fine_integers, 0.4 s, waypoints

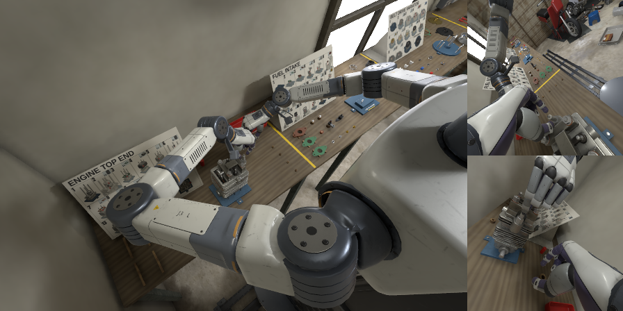R 541 -54 147, -1 24 -97, 27 94 23, 16, tips 23 25 125, 21 67 126, 7 44 74, -10 40 66, -21 39 60. L 452 43 225, 0 1 -100, 13 99 1, 10, tips 15 -29 124, 15 -65 126, 6 -43 74, -10 -40 66, -21 -39 60. Base. Camera 88 344 950, 44 -31 -84, -58 -82 0
54128,-5388,14746,-4166,-30476,-3672,1586,2320,2485,12503,2055,6742,12591,655,4400,7432,-1005,4021,6575,-2089,3870,5971,45195,4300,22531,-2043,-31307,-110,973,1542,-2925,12435,1503,-6458,12569,617,-4338,7413,-986,-4034,6566,-2137,-3888,5963,0,0,0

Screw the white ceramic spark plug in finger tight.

54135,-5395,14740,-4166,-30476,-3671,1547,2307,2496,12503,2055,6737,12592,653,4402,7441,-1015,3993,6517,-2078,3866,5970,45060,4247,22370,9654,-29860,-73,970,1578,-2876,12444,1498,-6509,12531,573,-4272,7370,-987,-4013,6554,-2133,-3887,5972,-1,23,4
